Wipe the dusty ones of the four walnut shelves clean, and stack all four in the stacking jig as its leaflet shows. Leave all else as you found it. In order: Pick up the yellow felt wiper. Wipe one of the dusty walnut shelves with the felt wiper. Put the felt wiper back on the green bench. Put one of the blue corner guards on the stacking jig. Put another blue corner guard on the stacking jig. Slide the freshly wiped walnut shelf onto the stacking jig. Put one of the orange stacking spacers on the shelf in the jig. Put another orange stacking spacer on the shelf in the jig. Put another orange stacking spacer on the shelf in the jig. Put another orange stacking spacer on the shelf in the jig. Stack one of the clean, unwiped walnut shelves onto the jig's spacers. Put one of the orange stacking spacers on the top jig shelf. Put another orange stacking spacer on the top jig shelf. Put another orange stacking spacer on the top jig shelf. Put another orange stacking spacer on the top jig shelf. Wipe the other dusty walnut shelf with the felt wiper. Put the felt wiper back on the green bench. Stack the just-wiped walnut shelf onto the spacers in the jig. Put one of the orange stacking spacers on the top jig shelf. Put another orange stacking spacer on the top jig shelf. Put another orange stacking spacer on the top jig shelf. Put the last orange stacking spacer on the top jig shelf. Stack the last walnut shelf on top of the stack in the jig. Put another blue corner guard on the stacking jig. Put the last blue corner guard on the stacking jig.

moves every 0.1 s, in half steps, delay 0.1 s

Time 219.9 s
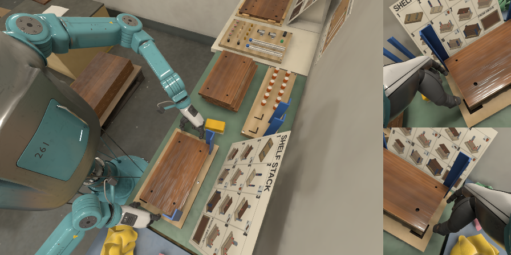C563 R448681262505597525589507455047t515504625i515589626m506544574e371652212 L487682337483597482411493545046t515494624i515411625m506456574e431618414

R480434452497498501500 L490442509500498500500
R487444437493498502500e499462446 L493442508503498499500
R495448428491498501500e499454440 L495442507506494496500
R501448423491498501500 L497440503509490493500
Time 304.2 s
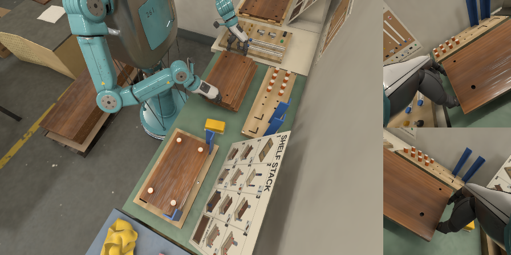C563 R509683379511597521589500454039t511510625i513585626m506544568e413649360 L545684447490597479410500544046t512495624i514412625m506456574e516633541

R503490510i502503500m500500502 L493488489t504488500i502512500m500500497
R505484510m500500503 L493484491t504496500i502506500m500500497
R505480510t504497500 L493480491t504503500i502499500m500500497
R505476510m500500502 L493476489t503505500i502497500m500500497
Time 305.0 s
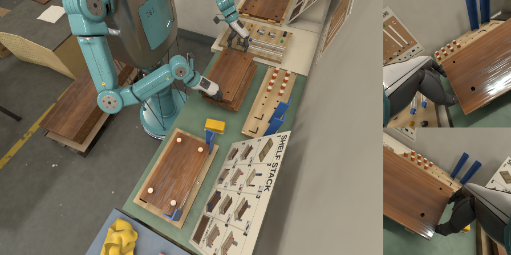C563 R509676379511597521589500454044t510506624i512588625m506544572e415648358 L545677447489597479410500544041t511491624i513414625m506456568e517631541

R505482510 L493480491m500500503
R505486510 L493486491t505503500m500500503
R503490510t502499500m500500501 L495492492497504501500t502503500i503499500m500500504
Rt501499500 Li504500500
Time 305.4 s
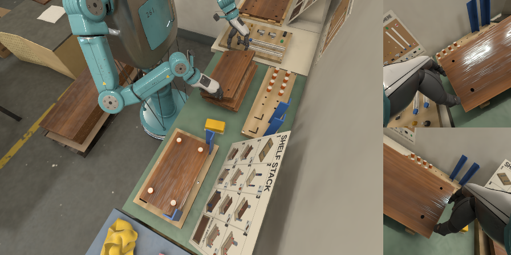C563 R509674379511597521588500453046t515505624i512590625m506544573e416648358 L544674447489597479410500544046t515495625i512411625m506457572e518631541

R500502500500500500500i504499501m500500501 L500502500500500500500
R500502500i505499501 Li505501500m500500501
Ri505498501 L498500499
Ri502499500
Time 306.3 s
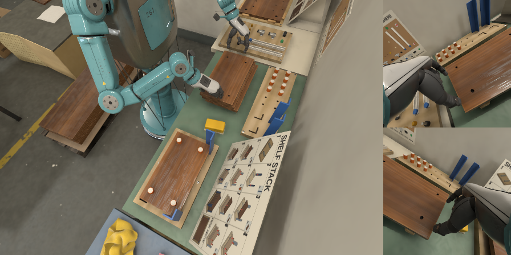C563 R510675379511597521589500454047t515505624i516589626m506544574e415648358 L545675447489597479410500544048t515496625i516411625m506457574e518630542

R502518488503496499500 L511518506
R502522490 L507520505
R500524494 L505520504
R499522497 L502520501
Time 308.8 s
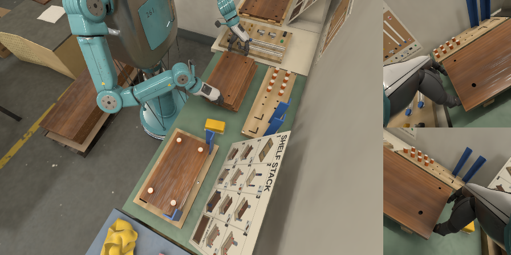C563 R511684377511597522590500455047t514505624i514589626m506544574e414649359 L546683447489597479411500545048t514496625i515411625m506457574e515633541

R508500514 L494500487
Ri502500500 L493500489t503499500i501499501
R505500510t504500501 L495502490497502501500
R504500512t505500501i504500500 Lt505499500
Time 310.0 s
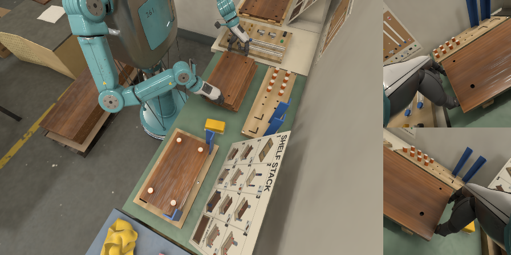C563 R511684378510597521589500454047t513504624i514589625m506544574e414650360 L546684447490597479410500545048t513496624i514411626m506457574e515634540

R505496515t510501500 L492498488t510497501
R505494515 L493494489i505500500
R505490515 L493492489
R506488513i506500501 L494490487t510498500
R506486513t510500501 L492488486t510498500
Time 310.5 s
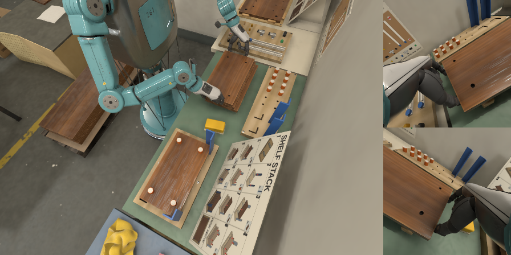C563 R511683378510597521589500455047t514505624i515590625m506544574e414649360 L547683447489597479410500545047t514495625i515410625m506457574e516633541

R505486515 L492486486
R505486515i504499500 L492486488
L490488488t511499500
Li503502500
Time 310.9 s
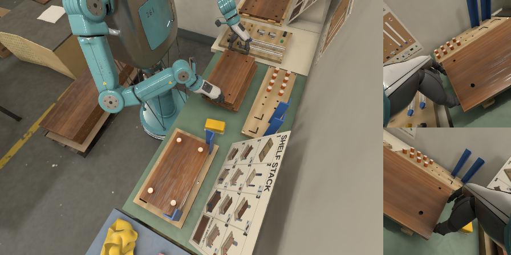C563 R511681377510597521589501455047t515504625i516589625m506544574e415649359 L547682447490597479411500545047t514495624i516410625m506457574e516633541

hold
Rt509500499 L492494486
Lt511499500
R501492515i503499500 L490492488
R495488518 L482486491i503502501
R488482521 L476480495
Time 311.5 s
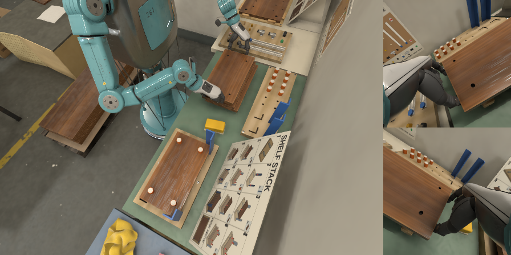C563 R511681378510597521589500455047t515504624i516590625m506544574e414649359 L546681447489597480411500545048t515496624i516410625m506457574e516632541

R482478525 L470476499
R477476526i502499501 L466476500
R477476526t507500501 L465476502
R477480526 L465478502t510498499
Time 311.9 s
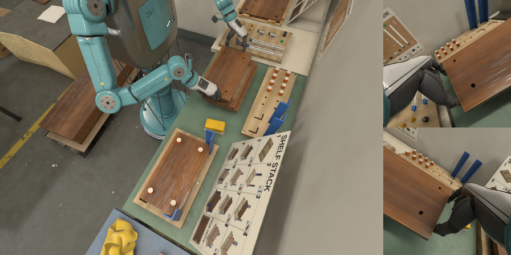C563 R506677380510597521589500455047t515504624i516589625m506544574e411649358 L542677450490597479411500545048t515496624i516411626m506457574e515631545

R477482526501498496500 L465482502i502501500
R477486526t507501500 L465486502t509498500
R478488524i503500500 L468488501
R483490521 L472490500497500501500
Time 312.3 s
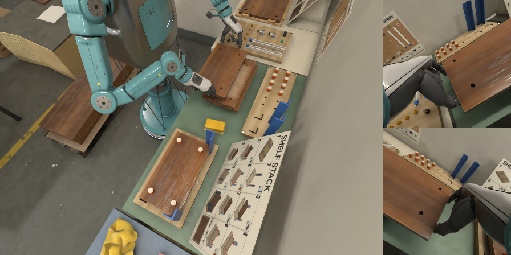C563 R501674383511597521589500455047t515504624i515589626m506544574e407648358 L536674452490597479411500545048t515496624i515411625m506457574e513630548

R488492519t507501500i503500500 L477492498
L483494494t509497501
R499496513t507501500 L488494491t508497501
hold
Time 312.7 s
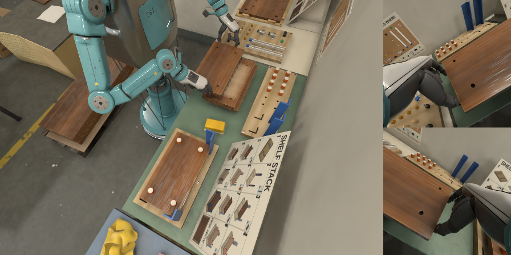C563 R498674384511597521589499455047t514505624i515590625m506544574e405648358 L533674454490597479411500545047t514496624i515411625m506457574e513630549

Rt506500500
hold
R504498512
Lt507498500 B500499500
Rt506500500 B500497500
R502496511 B500495500
Rt505500500 B500493500
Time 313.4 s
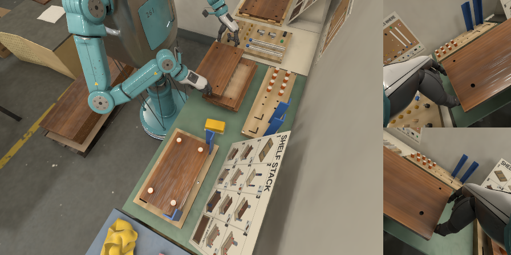C563 R498674383511597521589500455047t514505624i515590625m506544574e405649358 L533674453490597479410500545047t514496624i515411625m506457574e512630548

Lt507498500i503502501 B500492500
Rt505500501 B500492500
Lt506498500 B500491500
B500491500
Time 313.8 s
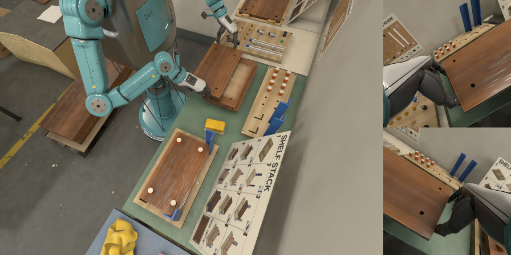C563 R496674380511597521589500455047t513505624i515590625m506544574e403649354 L531674450490597479410500544047t514495624i515411626m506457574e510630544

Ri504499500 B500490500
B500490501
Lt506498500 B500490501
B500491500
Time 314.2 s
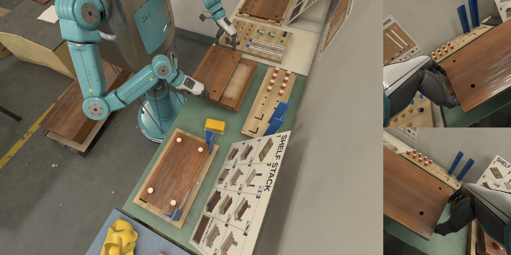C563 R494674376511597521589500455047t513504625i515590625m506544574e401649350 L529674446490597479410500544047t514495624i515411626m506457574e508630540

Lt505498500 B500492500
Ri504498501 Lt505498501 B500493500
Rt505500500 B500494500
B500495500
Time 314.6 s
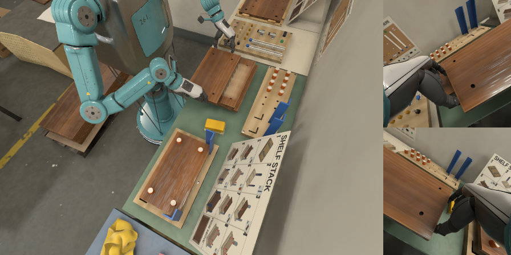C563 R492674373511597521589500455047t513504625i515589625m506544574e400649347 L528674443490597479410500544046t513495624i515411626m506457574e507630537

Li503501500
Lt505499500 B500499500
Rt505501500 B500494500
B500482500
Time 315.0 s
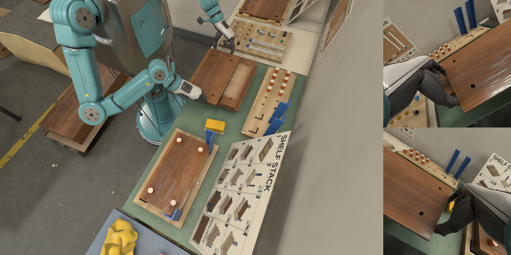C563 R492674372511597521589499455047t513504624i515589625m506544574e399649346 L527674442490597479410500544047t513495624i515411625m506457574e506630536

Ri504499501 L492494486 B500470500
B500467501
B500476501
hold
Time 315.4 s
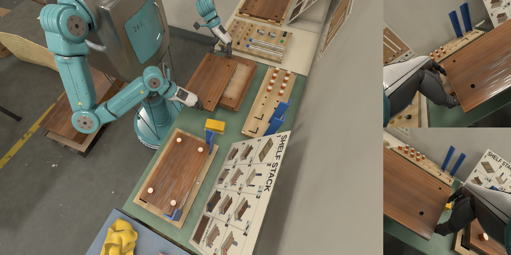C563 R486674361511597521589499455047t513505624i515589626m506544574e394649335 L521673430490597480410500544047t513495624i515411625m506457574e501630525

hold
Ri504499500 B500501500
Li504502500
Rt505500500 B500498500
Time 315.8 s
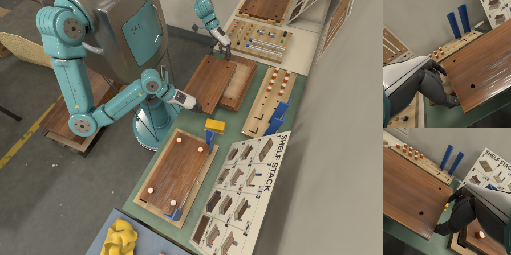C563 R486674361511597521589499455047t514505624i515589626m506544574e394649335 L521674430490597479410500544047t513495624i515411625m506457574e500630525

B500497500
Ri504498500 B500496500
B500495500
B500495500
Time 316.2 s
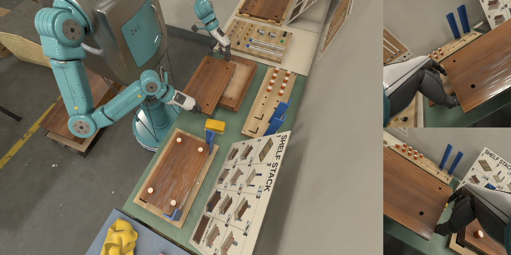C563 R486674359511597521589499455047t514504624i515589625m506544574e393649333 L521674429490597479410500544047t513495624i515411625m506457574e500630523

Rt505501500 B500495500
B500494500
B500493500
Li504501501 B500493500
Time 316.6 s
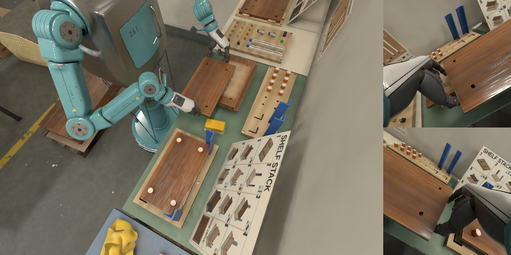C563 R485674357511597521589499455047t514504624i515589625m506544574e392649331 L520674427490597479410500544047t513495624i515411625m506457574e499630521

B500493500
B500493500
Rt505502500 B500492500
Ri504499501 B500491500
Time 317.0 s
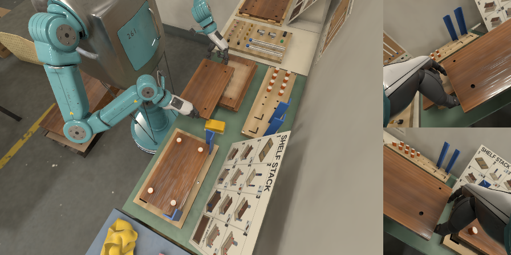C563 R483674354511597521589499455047t514505624i515589625m506544574e390649328 L518674424490597479410500544047t513495624i515411625m506457574e497630518

B500491500
Rt505501501 B500491500
Rt505501501 Li503502501 B500491500
B500490501
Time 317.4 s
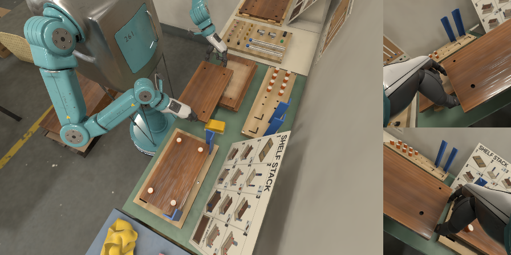C563 R481674351511597521589499455046t514505624i515590625m506544574e389649324 L516674420490597479410500544047t513495624i515411625m506457574e495630514

B500490501
B500490500
B499489500
Ri503498501 B499489500
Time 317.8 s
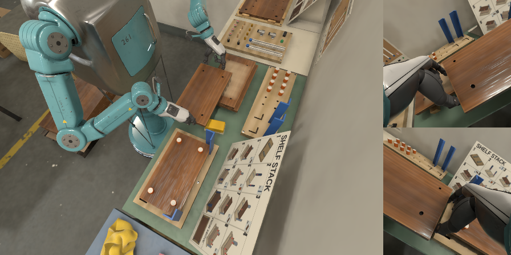C563 R479674347511597521589500455046t514505624i515590625m506544574e387649320 L514674416490597479410500544046t513495624i515411626m506457574e493630510

Li503501500 B500489500
B500490500
B500490500
Li504501500 B500489500
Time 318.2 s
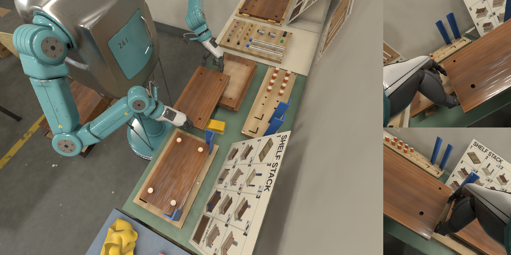C563 R477674342511597521589500455046t514505624i515589626m506544574e384649316 L512674412490597479410500544046t513495624i515411626m506457574e491630506

B500489500
Ri503498500 B500489500
B500490500
B500490501
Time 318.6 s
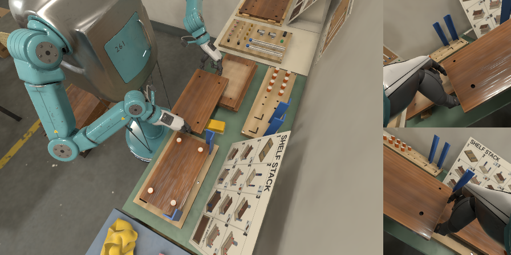C563 R475674338511597521589499455046t513505624i515589626m506544574e382649312 L510674408490597479410500544047t513495624i515411625m506457574e489630502

Rt505500500i504498500 B500490501
B500490500
Ri504498500 B500490500
Li503502500 B500491500
